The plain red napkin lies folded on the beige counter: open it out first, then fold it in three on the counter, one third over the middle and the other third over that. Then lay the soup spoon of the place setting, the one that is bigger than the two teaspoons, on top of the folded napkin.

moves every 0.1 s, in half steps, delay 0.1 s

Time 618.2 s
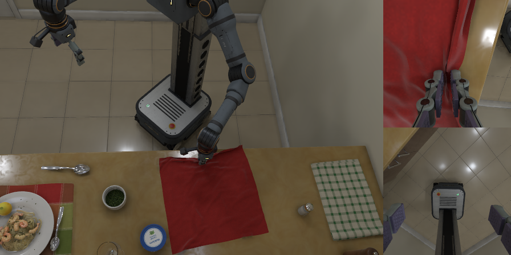C563 R414722428500600500425500566106e436692502 L537819373500600501479499598010e573760447

hold
hold
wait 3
L500492502
L500484500
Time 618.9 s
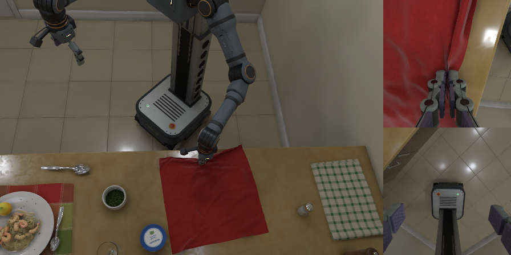C563 R414722428500600500425500566106e436692502 L537819373500600500479500598003e573760447

L499472496
L501462494
L502452487
L503444483498500500500
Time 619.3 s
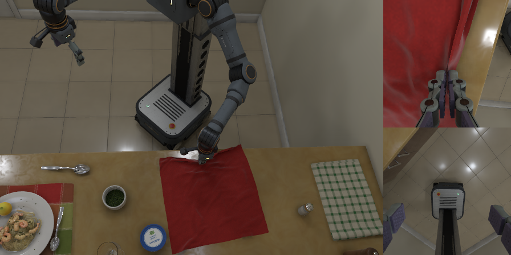C563 R414722428500600500425500566106e436692502 L537815372500600500479500598002e573759446

L505442475496500499500
L508444468
L509446462494500499500
L510450459494500499500
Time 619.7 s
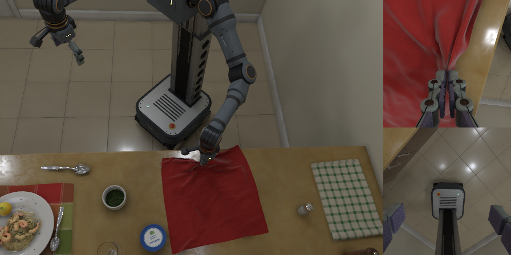C563 R414722428500600500425500566106e436692502 L537807368500600499479501598002e572756443

L510452457489500498500
L512456455487500498500
L510462457487500496500
L511468461487500498500
